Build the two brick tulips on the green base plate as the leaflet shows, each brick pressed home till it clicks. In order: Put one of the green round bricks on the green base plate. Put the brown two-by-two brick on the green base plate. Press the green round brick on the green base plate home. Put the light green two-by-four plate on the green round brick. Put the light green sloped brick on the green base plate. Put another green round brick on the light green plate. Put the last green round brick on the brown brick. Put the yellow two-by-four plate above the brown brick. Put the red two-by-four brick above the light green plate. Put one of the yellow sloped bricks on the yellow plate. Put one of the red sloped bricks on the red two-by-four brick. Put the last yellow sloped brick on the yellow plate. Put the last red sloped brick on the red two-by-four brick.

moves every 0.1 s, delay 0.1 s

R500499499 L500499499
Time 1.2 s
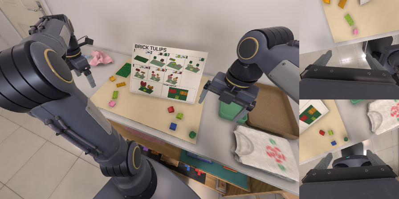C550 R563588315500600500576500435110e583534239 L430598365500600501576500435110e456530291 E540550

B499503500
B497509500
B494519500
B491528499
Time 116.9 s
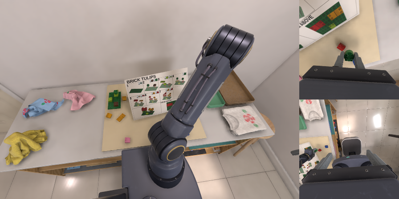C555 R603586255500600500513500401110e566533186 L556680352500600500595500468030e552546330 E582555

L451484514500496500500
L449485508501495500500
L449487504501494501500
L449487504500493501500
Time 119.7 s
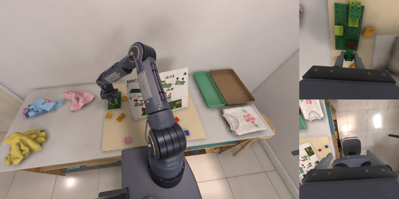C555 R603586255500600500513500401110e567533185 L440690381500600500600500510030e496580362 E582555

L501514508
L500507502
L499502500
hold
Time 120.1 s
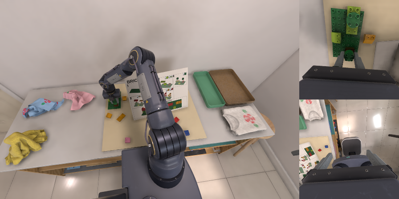C555 R603586255500600500513500401110e567533185 L440694383500600501600500510030e495583363 E582555

hold
L502498499500499500500
hold
L502498500
hold
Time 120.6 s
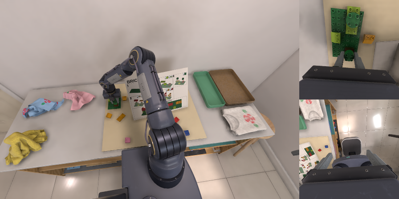C555 R603586255500600500513500401110e567533185 L441694383500600501599500511030e496583363 E582555

L500499499
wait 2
L499500499
L499500498
L499500498
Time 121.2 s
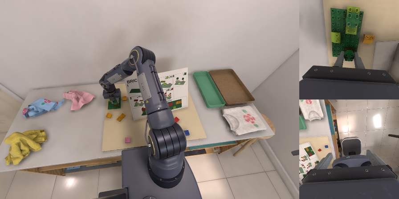C555 R603586255500600500513500401110e567533185 L441694383500600501599500511030e496583363 E582555

hold
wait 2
L500500500
hold
L501500499
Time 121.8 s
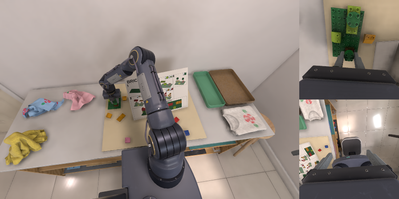C555 R603586255500600500513500401110e567533185 L441694383500600501599500511030e496583363 E582555

hold
hold
hold
L500499500
hold
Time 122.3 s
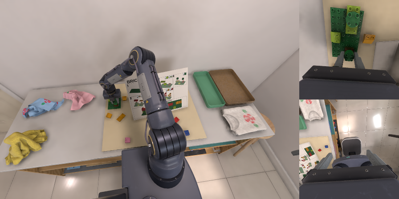C555 R603586255500600500513500401110e567533185 L441694383500600501599500511030e496583363 E582555

hold
hold
L500500500
hold
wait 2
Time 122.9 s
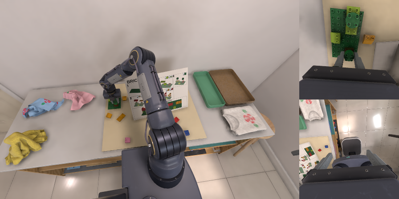C555 R603586255500600500513500401110e567533185 L441694383500600501599500511030e496583363 E582555

L499499498
hold
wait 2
L500500500
L500502500
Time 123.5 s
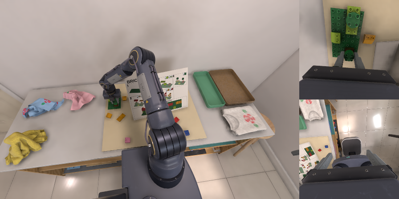C555 R603586255500600500513500401110e567533185 L441694383500600501599500511030e496583363 E582555

L500503500
L500504500
L500505499
L501506499
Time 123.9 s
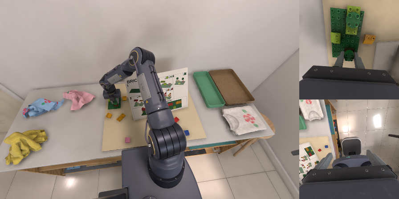C555 R603586255500600500513500401110e567533186 L441695384500600501599500511030e495584364 E582555

L501506500
L500506500
L500508499
L500509499
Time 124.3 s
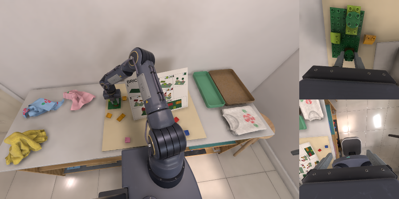C555 R603586255500600500513500401110e566533186 L440696384500600501599500511030e495584364 E582555

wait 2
L500507499
L500504499
L500503499
L500501499
L501499499
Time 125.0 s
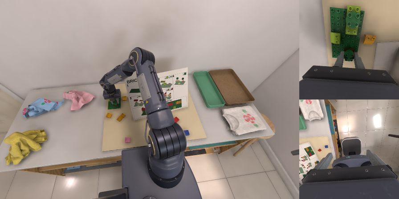C555 R603586255500600500513500401110e567533186 L441695384500600501599500511030e495584364 E582555

L501498499
L500497499
L499496499
hold
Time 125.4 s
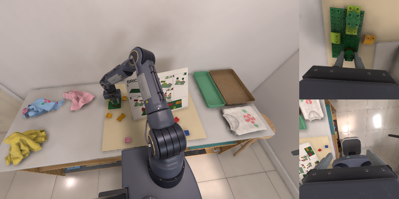C555 R603586255500600500513500401110e567533185 L441695383500600501599500511030e496583363 E582555

hold
hold
L500501499
L500502500500500500516
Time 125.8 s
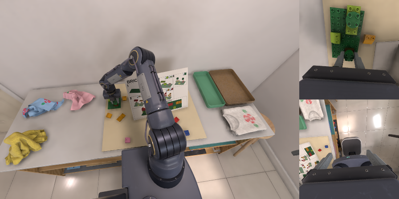C555 R603586255500600500513500401110e567533185 L441695383500600501599500511030e496583363 E582555

hold
hold
hold
hold
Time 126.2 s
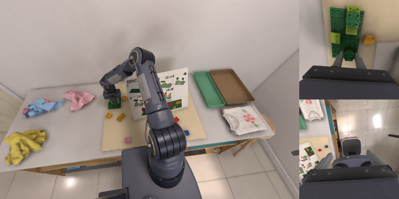C555 R603586255500600500513500401110e567533185 L441695384500600500599500511046e496584363 E582555

hold
L500500499
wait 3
L500495498
L500490498
L501485496500502500500
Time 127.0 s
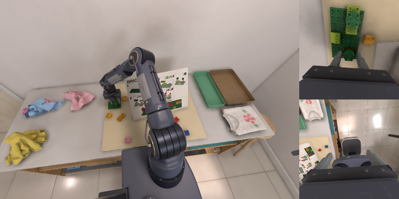C555 R603586255500600500513500401110e567533185 L441694383500600501599500511046e496582363 E582555

L501483492500504500500
L500487485500509500500e502488496
L499494480500513500503
L499498477500516500500
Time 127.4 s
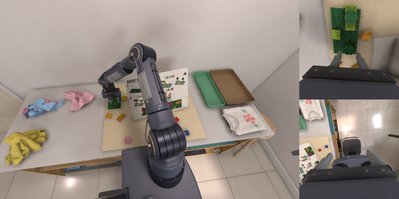C555 R603586255500600500513500401110e567533185 L441689379500600501600500501046e496577361 E582555

L500498477500516500505
L499498476500516500500
L499499477500516500500
L503502477500516500500
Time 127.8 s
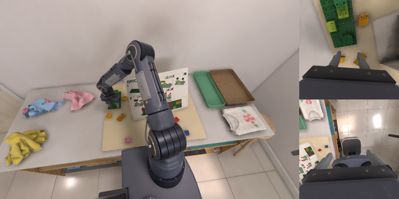C555 R603586255500600500513500401110e567533185 L441688370500600501598500478051e493572358 E582555

L508506478500516500500
L515509481500516500500
L519511483500516500500
L521511486500515500500
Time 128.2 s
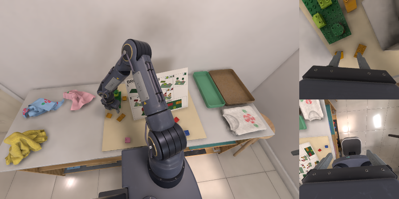C555 R603586255500600500513500401110e567533185 L446691361500600501589500455051e491569355 E582555

L519509488500513500500
L513506490500509500500
L509504492500506500500
hold
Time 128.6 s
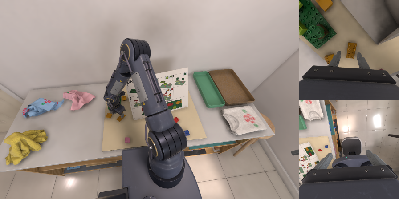C555 R603586255500600500513500401110e567533185 L453695356500600501581501441051e490568354 E582555

L502500498500501500500
hold
hold
L500501500500500500497
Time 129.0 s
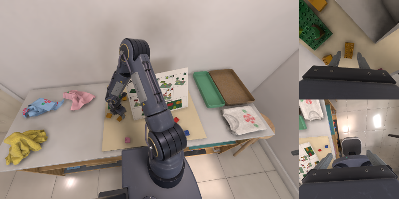C555 R603586255500600500513500401110e567533185 L453695356500600501580501439051e490568354 E582555

L500504501
L500508501
L499511500
L499512500
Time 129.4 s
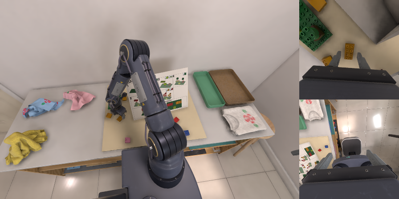C555 R603586255500600500513500401110e567533185 L454698357500600501579500439048e489570355 E582555

L500511500500500500497
L501508500
L500506500
hold
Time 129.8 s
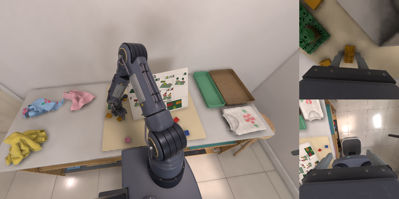C555 R603586255500600500513500401110e567533185 L454703357500600500579500439045e487573356 E582555

hold
L500499499
hold
L500500499500500500460
L500500499500500500460
L500499499500500500460
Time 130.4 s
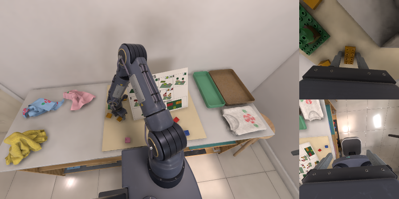C555 R603586255500600500513500401110e567533185 L454703357500600500579500439045e487574356 E582555

hold
L500500499501500500464
L500500499
hold
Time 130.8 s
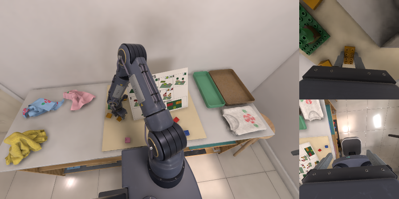C555 R603586255500600500513500401110e567533185 L453703357500600501580501439031e487573356 E582555

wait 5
L500500500
hold
L501501500
hold
hold
L500495500
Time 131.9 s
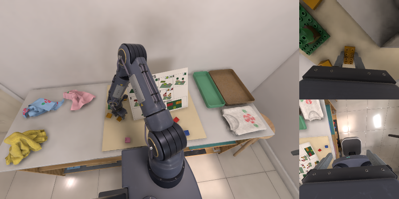C555 R603586255500600500513500401110e567533186 L454703357500600501579501439031e487573356 E582555

L499489500
L497480499500500500500
L496474498
L493475501500494500500
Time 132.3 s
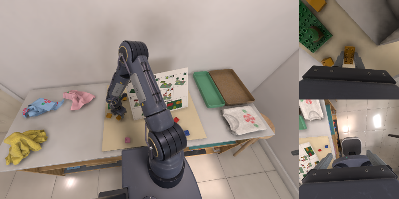C555 R603586255500600500513500401110e567533185 L453696357500600501579501439031e490568354 E582555

L488480503500488500500
L485485505500485500500
L483487506500483500500e506503505
L483488506500483500500
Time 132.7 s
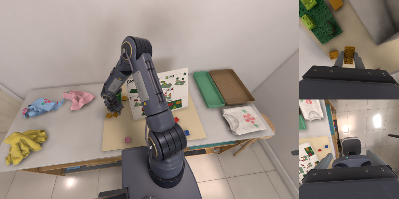C555 R603586255500600500513500401110e567533186 L447689359500600501590501457031e493567354 E582555

L484489508500483500500
L487492514500483500500
L491495520500483500500
L494497525500483500500
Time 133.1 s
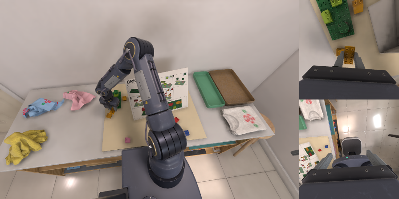C555 R603586255500600500513500401110e567533185 L441686366499600500598501481031e495570357 E582555

L496498528500483500500
L498499528500483500500
L499500527501484500500
L500506525501489500500
